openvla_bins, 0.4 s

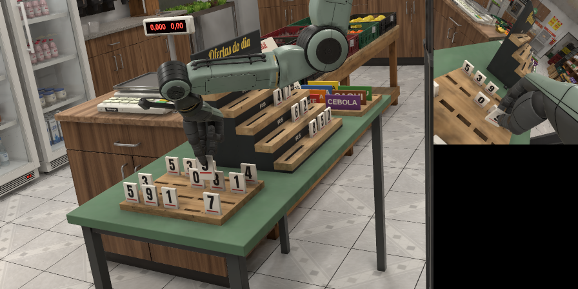R -31 27 1433, 14 93 34, 41 -36 84, 3, tips 19 43 149, 31 65 150, 8 66 150, -13 52 67. Base. Camera 1391, -13 -94 -32

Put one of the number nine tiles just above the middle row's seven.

146 76 157 123 92 117 0 128 128 128 128 128 128 128 128 128 128 128 128 128 128 128
